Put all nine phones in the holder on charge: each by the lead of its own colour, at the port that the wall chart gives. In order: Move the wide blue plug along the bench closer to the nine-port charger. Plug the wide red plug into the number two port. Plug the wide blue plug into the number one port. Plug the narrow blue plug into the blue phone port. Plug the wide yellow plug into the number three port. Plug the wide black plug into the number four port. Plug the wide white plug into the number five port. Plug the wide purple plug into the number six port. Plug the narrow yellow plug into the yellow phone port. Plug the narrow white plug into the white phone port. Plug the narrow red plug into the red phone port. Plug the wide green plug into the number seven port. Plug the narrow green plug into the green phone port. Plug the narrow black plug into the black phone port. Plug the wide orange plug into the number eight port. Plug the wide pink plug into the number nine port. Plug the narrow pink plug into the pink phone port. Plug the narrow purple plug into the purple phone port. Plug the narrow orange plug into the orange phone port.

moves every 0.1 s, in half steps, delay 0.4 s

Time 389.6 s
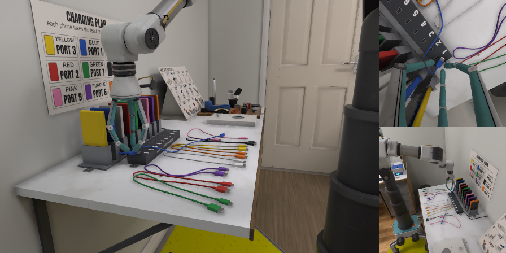C514 R458555414499600507510507401023t500468700i509505699m490505699e519429455

R503516502500502500500
R503518502
R502516501
R503512500
R504512501
hold
R503506502
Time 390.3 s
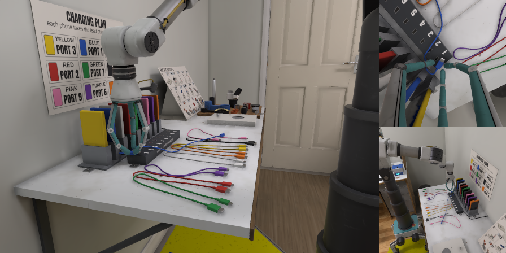C514 R458558414500600507509507401023t500468700i509505699m490505699e519431455

hold
hold
hold
Rt500508500
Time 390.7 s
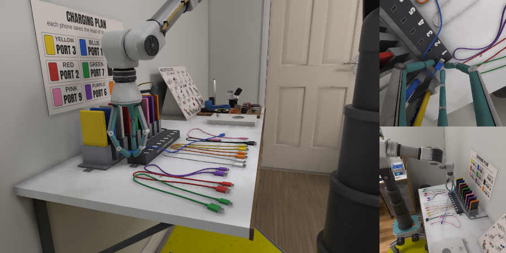C514 R458559414500600507509507401023t500468700i509505699m490505699e519432454

hold
Rt500508500
Rt500507500
Rt500507500
Rt500508500
Rt500508499
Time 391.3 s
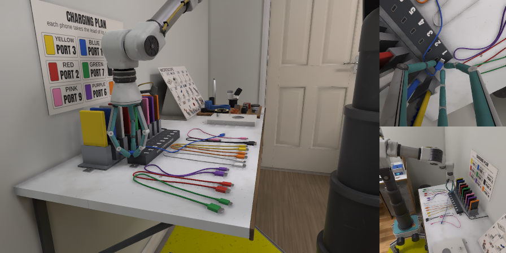C514 R458559414500600507509507401018t500475700i509505699m490505699e519432454

Rt500508498m501498500
Rt500507497i500498500m501496500
Rt500504497i501496499m501495499
Rt500502498i501494500m502493499
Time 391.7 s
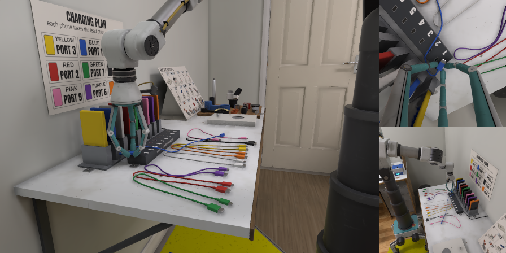C514 R457558414500600507509507401016t500480701i509506700m490507700e519432454

Rt500501498i501493499m502492498
hold
R503500502
R503494502
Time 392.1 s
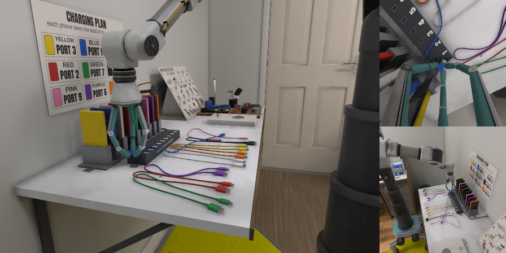C514 R458559414500600507509507401015t500481699i509506699m490506700e519432454

R503486502
R506480502
R513478500
R531482496
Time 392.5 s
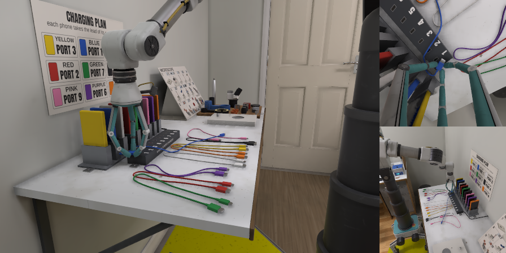C514 R458559414500600507509507401015t500478698i510503699m491503699e519432454

R549486492
R564490488e508484523
R566490489e509482524
R548494493
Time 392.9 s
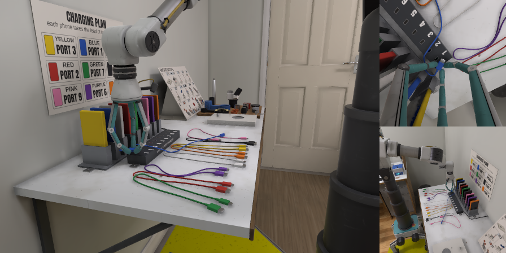C514 R459555414499600507509507401015t500478698i510503699m491503699e520429457

hold
hold
R504502501
hold
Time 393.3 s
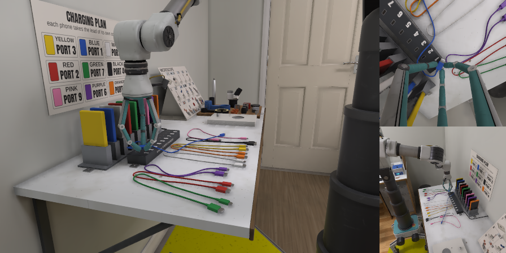C514 R469553412499600507509507401015t500478698i510503699m491503699e521426462

R508500499500502500500
R528502499497512500500
R551506498497522500500
R570508497496528499500
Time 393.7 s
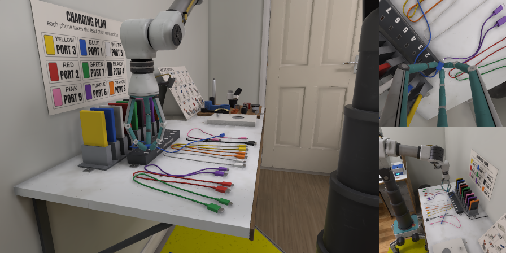C514 R470553412500600507509507401015t500478698i510503699m491503699e521426462

R575508496497532500500
R575508496497532500500
R575510496496532499500e522514527
R574514498496532499500
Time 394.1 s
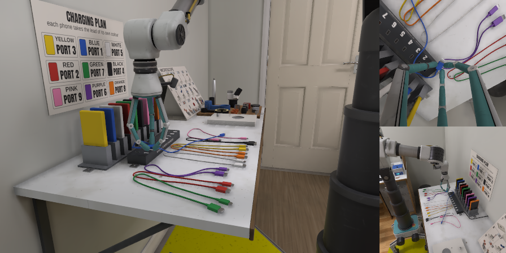C514 R477554411500600506499506400015t500478698i510503699m491503699e524427466

R570516497496532499500
R567522497496532499500
R562526497496530499500
R560528497496530499500
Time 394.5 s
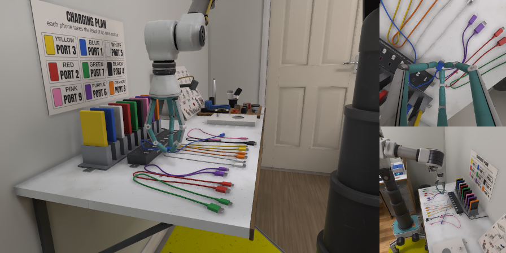C514 R489555410501600503480504402015t500478698i510503699m491503699e529429472

R554528498497528500500
R538520499497520500500
R520512500499510502500
R507504500
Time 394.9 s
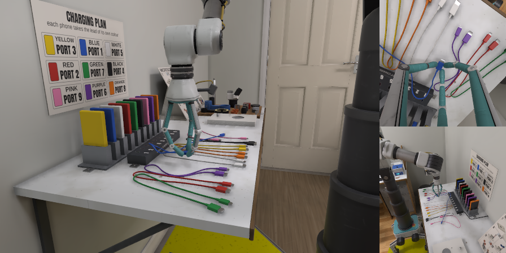C514 R499559409502600501464502407015t500478698i510503699m491503699e534434476

hold
hold
hold
hold
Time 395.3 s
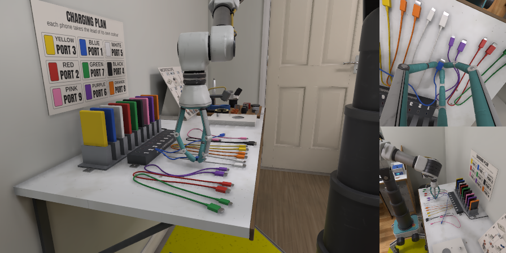C514 R504562409502600500454501411015t500478698i510503699m491503699e537438478

R502508501500498500500
R499512502500496500500
R499518502500494500500
R497518500500494500500e499514492
R499518502500494500500e505520494
R499516502e508524496
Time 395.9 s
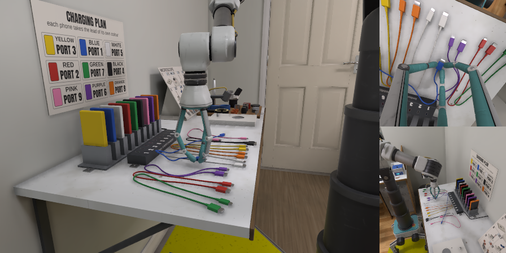C514 R504562409501600500454501411015t500478698i510503699m491503699e537438478

R499512502499496502500
hold
hold
Rt500504502i499505501m498504501
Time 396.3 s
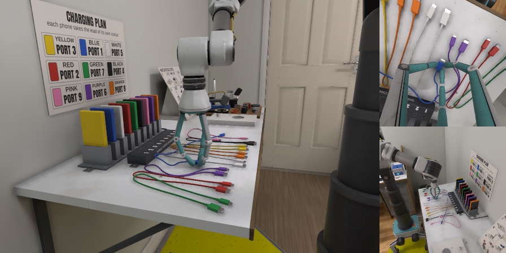C514 R504565409502600500458501409015t500478698i510503699m491503699e538441477

Ri498508501m498507501
Rt500491501i501507501m496505501
R503504500500500500500t500496498i503500500m496501500
Rt500496498i504495499m496496499
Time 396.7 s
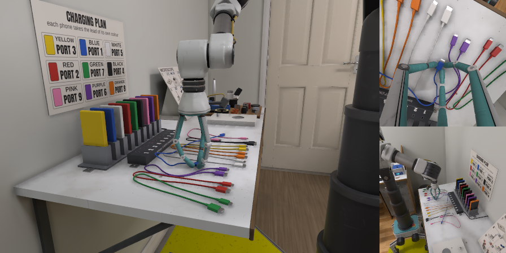C514 R503566409501600500459500409015t500477698i510503699m491503699e538442477

Rt500496498i505492499m497492499
Rt500494500i505492499m499490499
Ri503494499m503492499
Ri499501500m506498500
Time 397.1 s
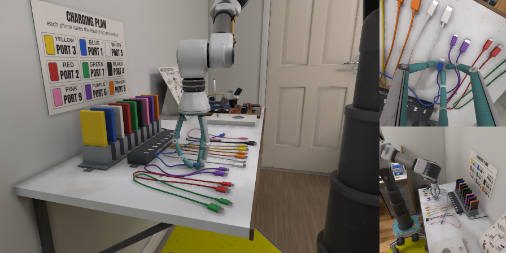C514 R503566408501600500459500409022t500474699i510508700m488508699e538442477

Ri497504501m505504501
Ri497504501m501506501
Ri498504501m498510501
Ri498505501m496512501
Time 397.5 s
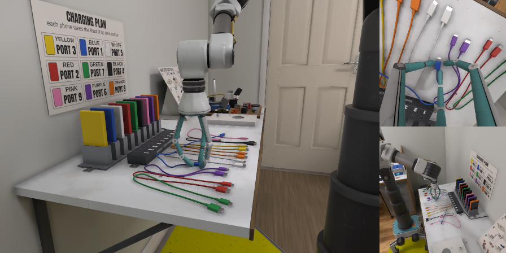C514 R503566409501600500459500409027t500468698i515499698m488497698e538442477

Ri498505501m495510501
Ri500504501m495504501
Ri502501500m496496500
R502500501i504498500m499490500
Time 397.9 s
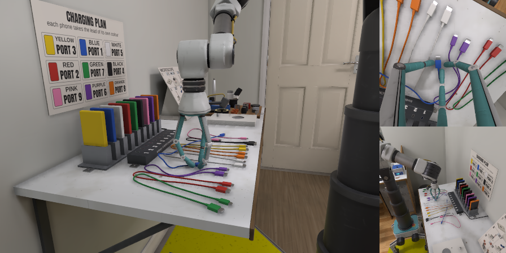C514 R503566409501600500459500409024t500468698i512504699m491506699e538442477

R502490501500504500500i505494499m502488500
R503480502500510500500i505492499m502489500
R500478503500522500500i500499500m503499500
R500484503500534500500t500499501i497504501m501505500
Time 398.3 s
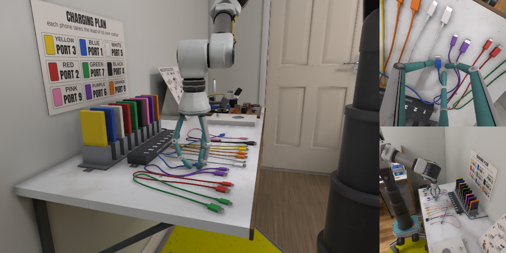C514 R503566408501600500459500409028t500468698i511507699m486509699e538442477

R500490503500540500500i496506501m500507500
R502496504501544498500m499505500
R501498506503546500500t500499500
R501500506500546500500
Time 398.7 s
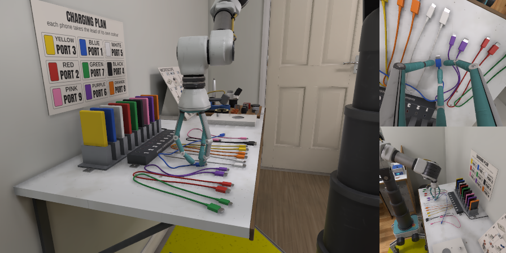C514 R503563409501600500452500412025t500468699i515502699m489500699e539441478

R499498504502546501500
R502500504500544500500e507510500
R500500503500544500500
R501500506500544500500
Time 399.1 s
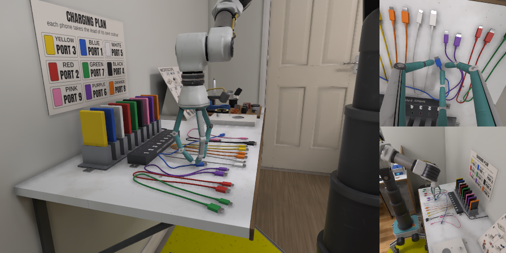C514 R503562409502600500431501428027t500467699i512506700m489506699e542444479

R501502506500546500500
R501502506500546500500
R499502504502546501500
R499500504502544501500e506510499
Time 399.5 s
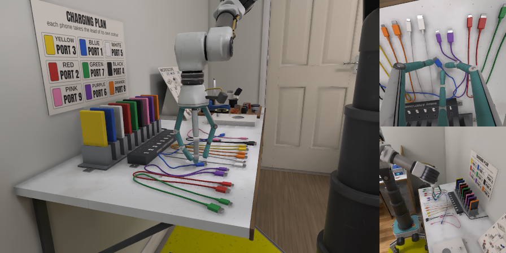C514 R503561410502600500412502452027t500466699i512506700m489506699e544446480

R502500504500544500500
R500500503500544500500
R502502504500546500500
R502502504500546500500
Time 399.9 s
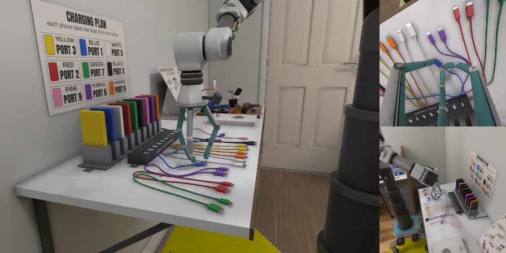C514 R502561410502600500403502475027t500466699i512506700m489506699e546449481

R501502506500546500500
R499500504500544500500
R499502504502544501500e505510496
R499500504502542501500
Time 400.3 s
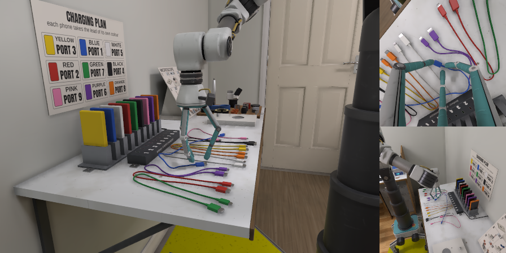C514 R502561411502600499400502505027t500466699i512506700m489506699e549451481

R502502504500530500500
R503502502500516500500
hold
hold
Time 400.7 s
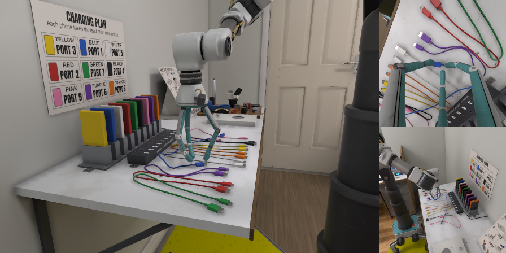C514 R502561411502600499404502528027t500466699i512506700m489506699e550453481

hold
hold
hold
hold
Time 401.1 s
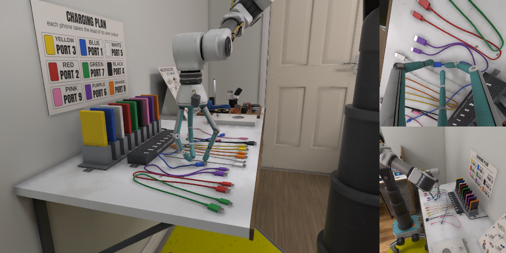C514 R502561412502600499407502538027t500466699i512506700m489506699e551454481

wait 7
R503502500500486500500
R503502500500470500500
R503502500500460500500
R504504501500456500500
R506504502500456500500
R504504501500456500500e481484496
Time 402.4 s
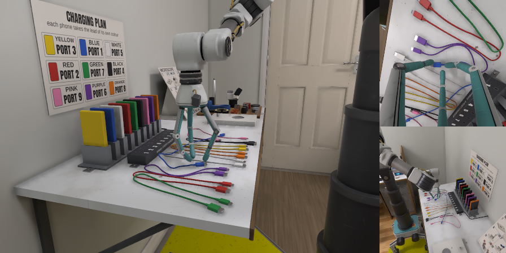C514 R502561411502600499405502531027t500466699i512506700m489506699e550453481

R506504499500456500500
R504504498500460500500
R504502501500472500500
hold
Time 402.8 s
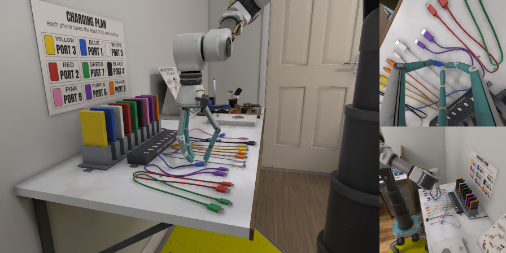C514 R502562411502600500400502502027t500466699i512506700m489506699e549451481

hold
hold
R503508500
R503516500
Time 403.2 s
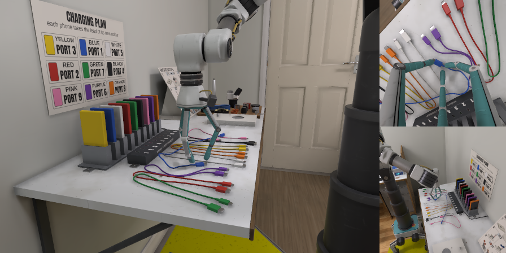C514 R502562411502600500401502486027t500466699i512506700m489506699e547449481

R503518500
R504516501
R503512502
R504510501
R503508502
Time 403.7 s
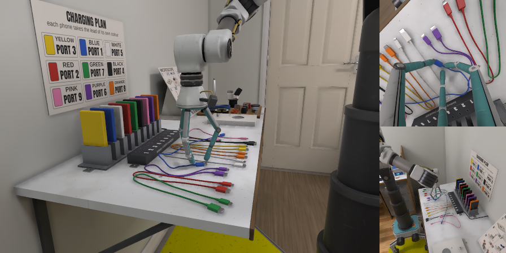C514 R502564411502600500401502486027t500466699i512506700m489506699e547450480

R504506501
R503506502t500501501
hold
hold
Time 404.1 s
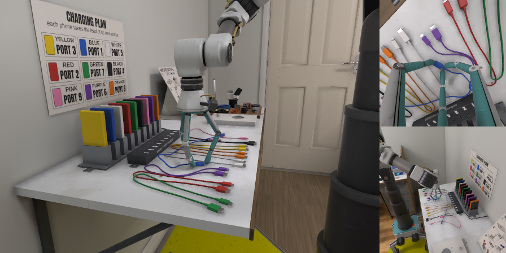C514 R503565411502600500401502486027t500466699i512506700m489506699e547451480

R502504501
hold
Rt500500499i494497500m506497500
Rt500499499
Rt500499499
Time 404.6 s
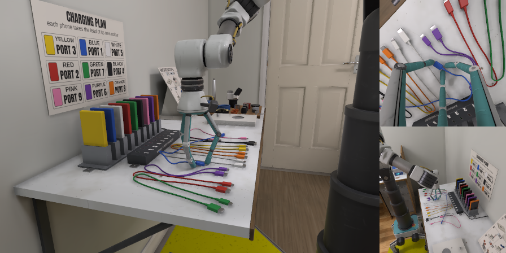C514 R503565411502600500401502486027t500467700i512506700m489506699e547451480

hold
Ri497499499m504498499
Rt500500501i496499499m505498499
Rt500501502i495499499m505498499
Rt500502503i498500500
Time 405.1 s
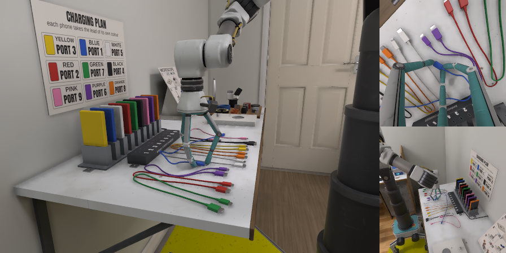C514 R503566411502600500401502486020t500466699i507504700m493504700e547451480

Ri501500500m500499500
Rt500503501i502500500m498500500
Rt500503499m498501500
Rt500503497
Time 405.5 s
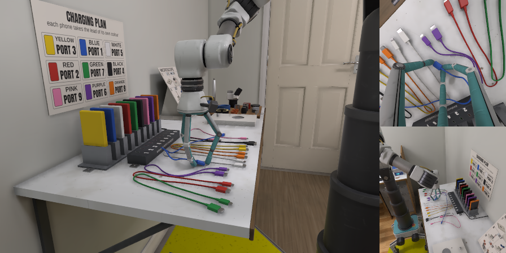C514 R503565411502600501401502486015t500466701i504503699m497502699e547451480

Rt500501496
Rt500501496
Ri499499499
Rt500500501i498500500
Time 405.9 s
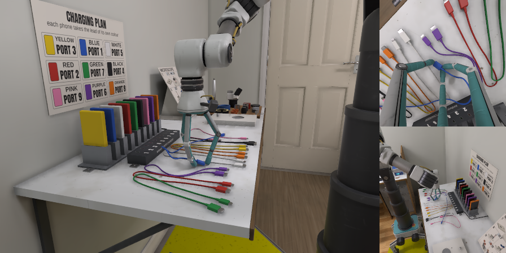C514 R503565411503600501401503486018t500467700i506503700m494503700e547451480

R503502502499500504500t500499504
R506500502497500510500t500503504i499500500m501500500
R506498502496500515500t500503504
R506500502498500509500t500502503
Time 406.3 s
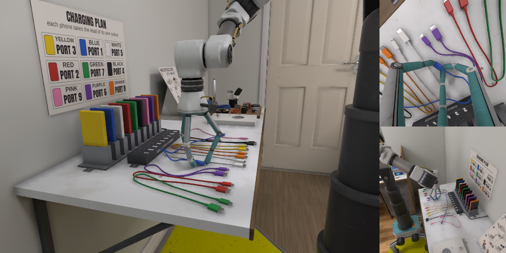C514 R503566411502600500401502486018t500467697i506503699m494503699e547452480

R502504501499500502500t500501501i501499499m501499499
R497506500500500493500t500500498m501498499
R497506500502500487500t500498496i501498500e468490479
R497504500503500482500t500495496m501498500
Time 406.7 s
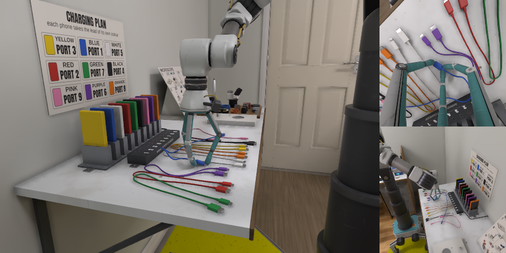C514 R503564411497600499401497486018t500468702i505504700m494504700e550452482

R497500500504500478500t500497496i499499501m502498500
R496498499504500475500t500500499i498501500m501500500
R496498499504500475500t500503502i499501500m500501500
R494500501504500475500
